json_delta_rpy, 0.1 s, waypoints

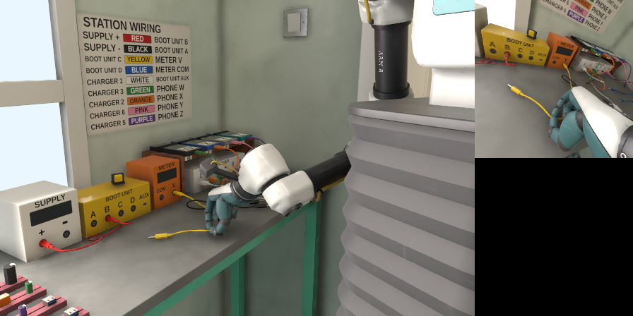R 235 -410 5, 26 -13 -96, -13 -99 10, 0, tips 17 38 107, 19 51 108, 6 45 63, -10 43 56, -22 42 51. Base. Camera 578 319 361, -48 -85 -23, -87 49 0

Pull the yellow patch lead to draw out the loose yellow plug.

{"arm": {"position": {"x": -1.3, "y": 0.7, "z": -6.4}, "rotation": {"roll": 0.1, "pitch": -0.1, "yaw": 0.4}, "thumb": {"thumb_x": 1.4, "thumb_y": 5.6, "thumb_z": -2.8}, "index": {"index_x": 1.0, "index_y": -5.3, "index_z": -3.1}, "middle": {"middle_x": 0.0, "middle_y": -0.8, "middle_z": 0.6}, "ring": {"ring_x": -0.4, "ring_y": -0.4, "ring_z": 0.0}, "little": {"little_x": 0.6, "little_y": -0.7, "little_z": 0.2}}, "base": {"forward": 0.3, "left": 0.0, "turn_left": 0.0}}
